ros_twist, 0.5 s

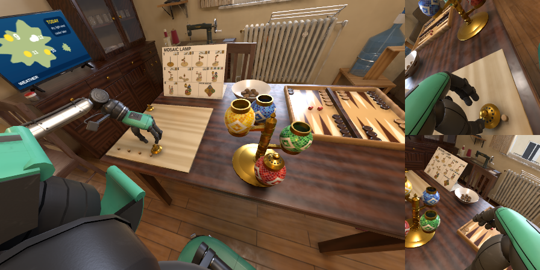R 512 -229 347, -10 37 -92, 73 66 19, 96, tips 15 -12 123, 21 106 124, 4 106 125, -13 107 122, -28 104 102. L 311 477 80, 0 0 -100, -59 81 0, 30, tips 15 -24 125, 24 -69 125, 6 -69 126, -10 -40 66, -21 -39 59. Base. Head 35 37. Camera 154 51 474, 52 46 -72, 57 -81 -11

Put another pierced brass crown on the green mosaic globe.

right_twist: {linear: {x: 0.000, y: 0.000, z: 0.000}, angular: {x: 0.00, y: 0.00, z: 0.00}}
right_gripper: {position: 0.096}
right_thumb: {thumb_x: 0.000, thumb_y: 0.000, thumb_z: 0.000}
right_index: {index_x: 0.000, index_y: 0.000, index_z: 0.000}
right_middle: {middle_x: 0.000, middle_y: 0.000, middle_z: 0.000}
right_ring: {ring_x: 0.000, ring_y: 0.000, ring_z: 0.000}
right_little: {little_x: 0.000, little_y: 0.000, little_z: 0.000}
left_twist: {linear: {x: 0.002, y: 0.000, z: -0.021}, angular: {x: 0.00, y: 0.00, z: 0.00}}
left_gripper: {position: 0.031}
left_thumb: {thumb_x: 0.000, thumb_y: 0.000, thumb_z: 0.000}
left_index: {index_x: 0.000, index_y: 0.000, index_z: 0.000}
left_middle: {middle_x: 0.000, middle_y: 0.000, middle_z: 0.000}
left_ring: {ring_x: 0.000, ring_y: 0.000, ring_z: 0.000}
left_little: {little_x: 0.000, little_y: 0.000, little_z: 0.000}
cmd_vel: {linear: {x: 0.000, y: 0.000}, angular: {z: 0.000}}
head: {pan: 0.00, tilt: 0.00}
